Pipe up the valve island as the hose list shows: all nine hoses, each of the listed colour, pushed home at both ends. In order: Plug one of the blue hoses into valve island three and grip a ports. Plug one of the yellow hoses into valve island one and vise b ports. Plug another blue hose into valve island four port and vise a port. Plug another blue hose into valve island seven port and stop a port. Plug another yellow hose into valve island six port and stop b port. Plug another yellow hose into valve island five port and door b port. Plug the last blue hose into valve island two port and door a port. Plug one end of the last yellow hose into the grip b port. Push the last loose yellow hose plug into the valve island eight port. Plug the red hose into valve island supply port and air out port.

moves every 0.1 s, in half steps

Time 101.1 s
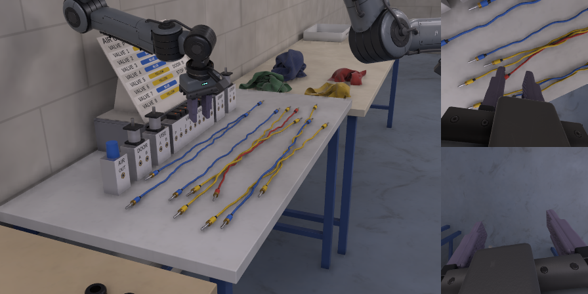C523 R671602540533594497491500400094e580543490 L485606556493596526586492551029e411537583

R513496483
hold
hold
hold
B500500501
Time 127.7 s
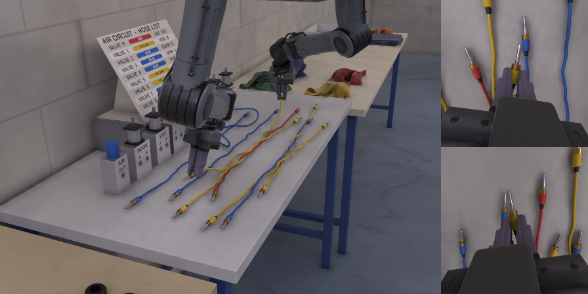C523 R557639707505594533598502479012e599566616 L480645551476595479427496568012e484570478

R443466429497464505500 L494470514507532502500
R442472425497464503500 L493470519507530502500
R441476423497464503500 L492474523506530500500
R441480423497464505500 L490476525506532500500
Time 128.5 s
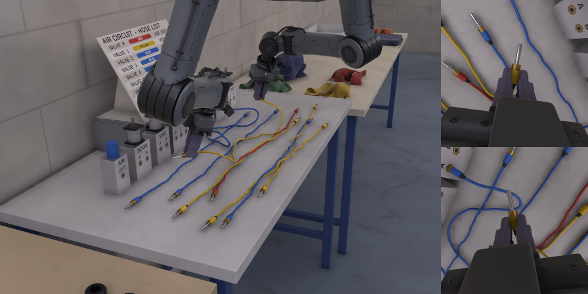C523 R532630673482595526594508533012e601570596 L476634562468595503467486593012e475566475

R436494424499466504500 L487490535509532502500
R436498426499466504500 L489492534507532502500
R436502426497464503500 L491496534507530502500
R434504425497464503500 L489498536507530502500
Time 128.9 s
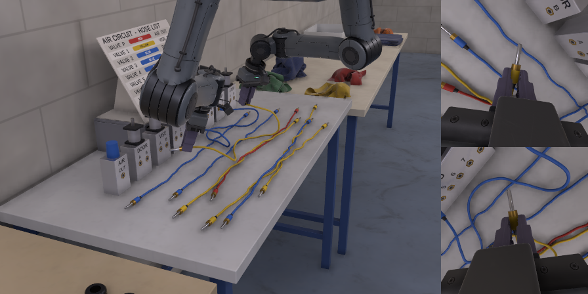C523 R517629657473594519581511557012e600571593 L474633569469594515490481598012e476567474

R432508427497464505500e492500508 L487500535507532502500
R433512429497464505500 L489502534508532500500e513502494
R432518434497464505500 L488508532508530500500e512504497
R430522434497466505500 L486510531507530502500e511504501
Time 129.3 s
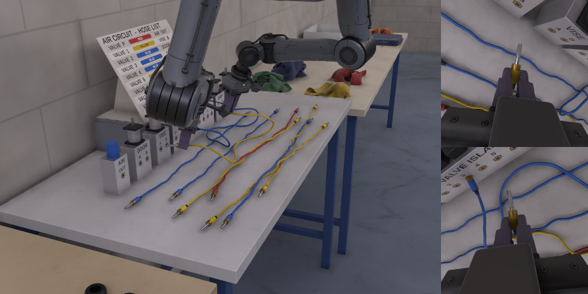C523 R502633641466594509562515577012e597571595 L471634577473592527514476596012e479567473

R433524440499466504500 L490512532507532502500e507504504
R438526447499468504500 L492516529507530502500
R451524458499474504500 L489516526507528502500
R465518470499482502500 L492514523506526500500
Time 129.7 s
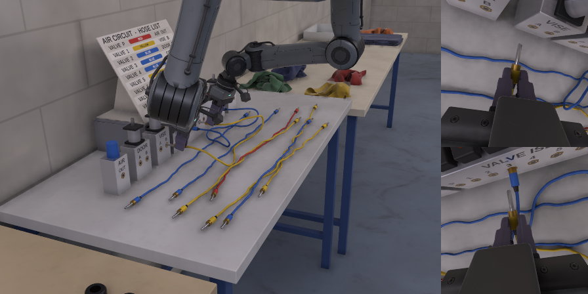C523 R490638630463593501543517589012e591572600 L468638583478590537536472589012e479568474

R484510486 L497510513504516499500
R495502495
hold
hold
hold
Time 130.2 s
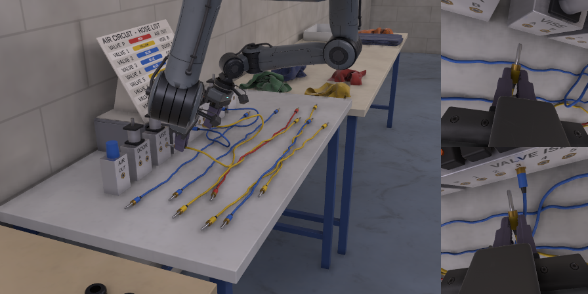C523 R488639629463593500542517589012e589572600 L468638584481590539540470587012e479568475

hold
R492502488500498500500 L504502515
R484504473 L511504532
R479508460 L515506548501500502500
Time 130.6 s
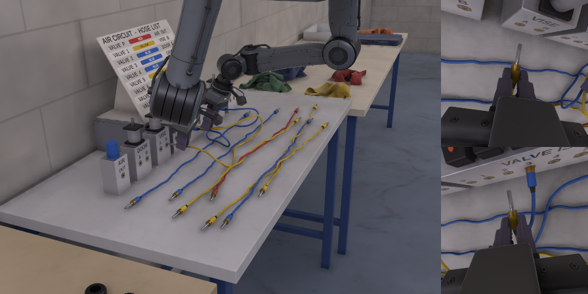C523 R486639625463593500541517590012e589572600 L470639589480590539540471587012e480569478

R476512457499500502500 L514512552
R473522470 L504522545
R470528490 L493528535
R471520502 L482520524500500500500
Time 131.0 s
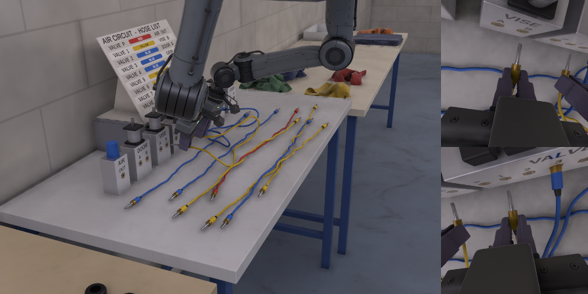C523 R480644620462592499541518590012e585572600 L470644598480590539540471587012e481569489

R475510507 L478510512
R479504508 L479504508
R483500507 L481500507
R484498509 L484498509
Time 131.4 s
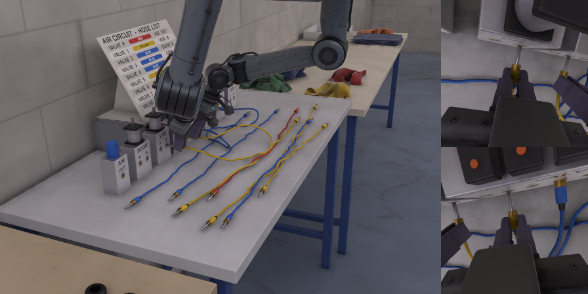C523 R476645621462593499541518590012e580572601 L466645600480590539540471587012e480569492

R480496510501500502500 L484498509
R480498512 L481498507501500502500e488496508
R482496509 L483498507
R477496513501502504500 L477496508501498502500
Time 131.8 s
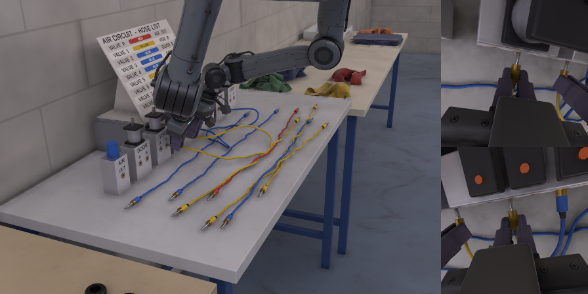C523 R473645622462592498540518590012e577572602 L464645601480590539540471587012e479569493

R471494514502502506500 L472496512
R473492514504502505500 L472494512502498501500
R467490517504502507500 L470492510503498503500
R460488521503502510500 L464490512504498505500
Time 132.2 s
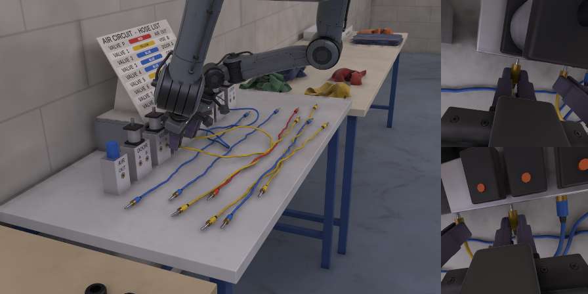C523 R472645623462592499540518590012e575572603 L462645602480590539540471587012e478568495

R453486524 L459488516504496507500
R451486524 L453488517
R447486527 L447486519
L453486517
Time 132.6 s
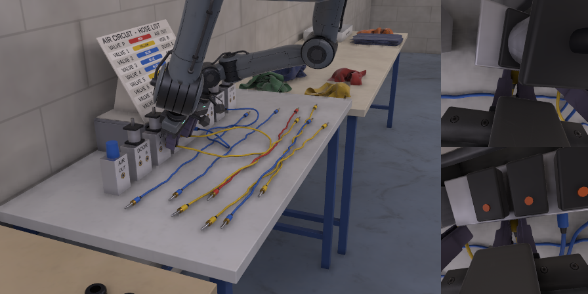C523 R469644625461592498540518590012e572571604 L460645603480590539540471587012e478568496

R466490518 L453486517
hold
L453486517
hold
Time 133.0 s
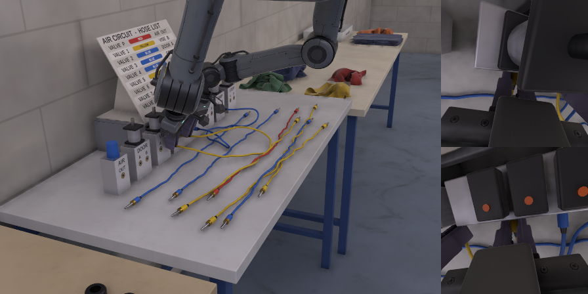C523 R469644625461592498540518590012e571571604 L459645603480590539540471587013e477568497

hold
hold
R480496510503502503500 L474492509504498505500
R493502504502500499500 L490498503501500502500
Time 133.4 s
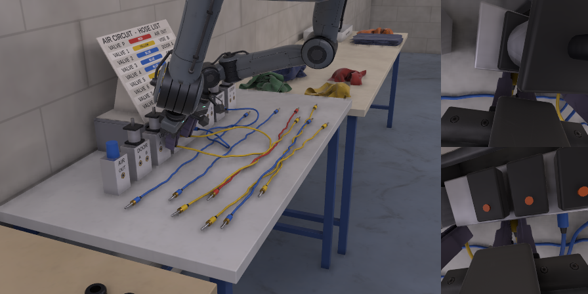C523 R469644625462592499540518590012e572571604 L459645603480590539540471587012e478568496

R504504499500500500500 L501500498
R509504495 L511500495
R511504495 L511500493
hold
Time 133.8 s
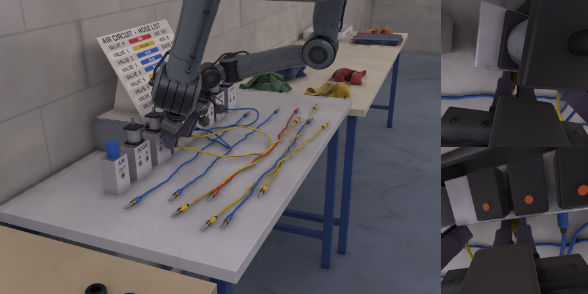C523 R469644625460592499540518590012e574572603 L459645603479589540540471587012e478569495

R505504496 L505500496
R502504499 L499500498
R502504499
R502504499
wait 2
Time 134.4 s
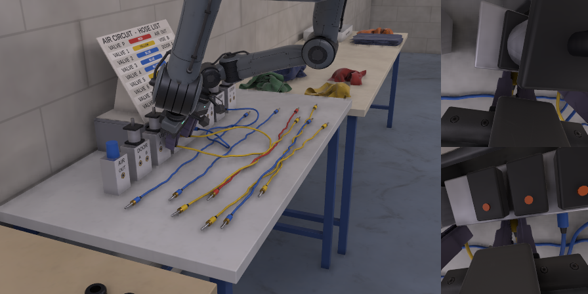C523 R469644625461592499540518590012e574572604 L459645603479590539540471587012e478569495

R502504499499500498514 L502500499499500498514
hold
hold
hold
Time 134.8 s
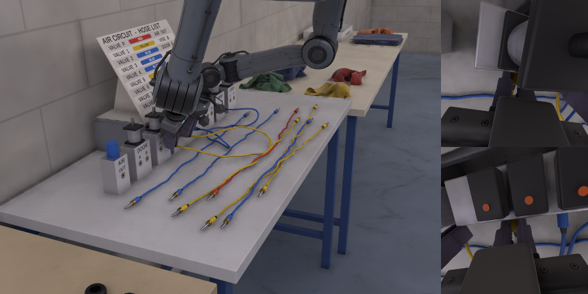C523 R469644625461592499540518590015e573572604 L459645603480590539540471587012e479569495

hold
hold
R504488501 L501488496
R513466501500502500500 L503470489e493498481
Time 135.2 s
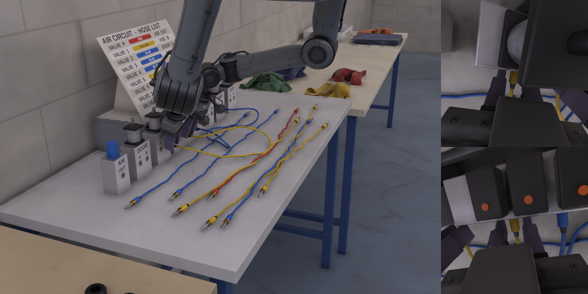C523 R469644625461592499540518590026e574572603 L460644603480590539540471587026e479569495

R528452511501510498500 L509458479498492501500
R545448529501520496500 L512452470496478499500
R563456549501528496500 L516458460493468498500
R570472559501534496500 L517472456493464498500
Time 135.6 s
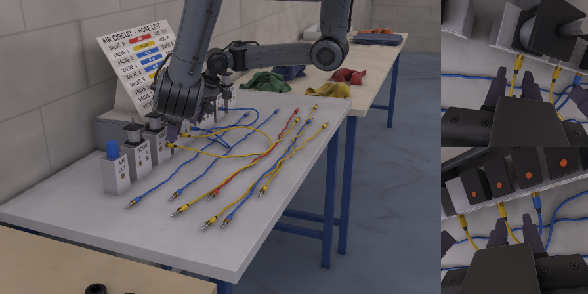C523 R479633631464593504552517584026e581572599 L462634596476591533527473593026e480569488

R572486565501536496500 L516482452493462498500
R573494569501536496500 L515490450491462498500
R572500571503538495503 L517496450491464498503
R572502571503538495500 L517500450493464498500
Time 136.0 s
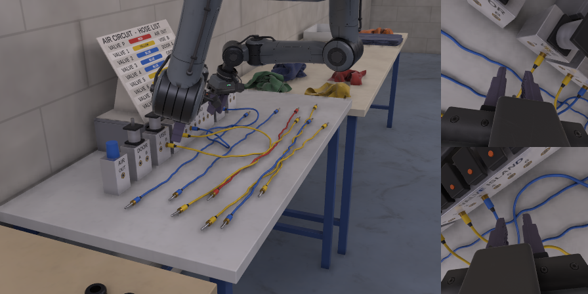C523 R495631646469594515574514566026e590572597 L466631585470593520499478598026e480569484

R570502572501536496500 L514504446493462498500
R568502573501538496500 L512502445491462496500
R568502574503538495500 L508502446491464496500
R569502576503536495500e517494518 L508502446493464498500
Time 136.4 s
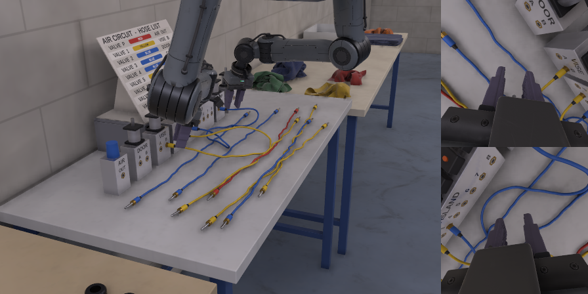C523 R510632662478595523590511542029e594572596 L469632573468595506471484594029e478568481

R565502577503536495500 L501504444493462498500
R561502579503538495500 L495504443491462498500
R561502579501538496500 L493506446491464498500
R561504579501538496500 L494510448491464498500
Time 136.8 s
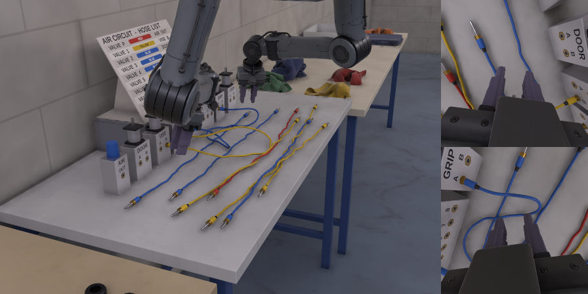C523 R525633679489595529599507515029e594571601 L468633561470595492445490583029e478568477

R561508577503536495500 L496518449491462498500
R561512577503536495500 L497526453493462498500
R563518576503538495500 L500532456493464496500
R562524574503538495500 L503536460493464496500
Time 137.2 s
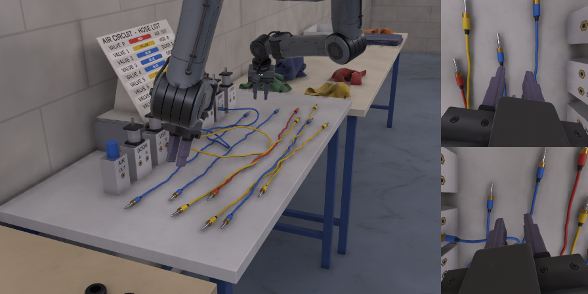C523 R538636696501595532599504486029e593569609 L468638550477595479423496564029e482568475

R560532568501536496500 L505536465493466498500
R559538563501534496500 L505534472494468500500
R550536553503530495500 L504526478494476500500
R538530539503524495500
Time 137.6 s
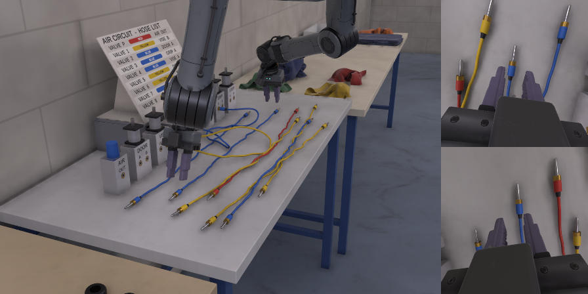C523 R551643710512594531592501461029e589566619 L469645544484594469410499545029e487570476

R523520523501516498500 L499502498
R508508508
R502502501
hold
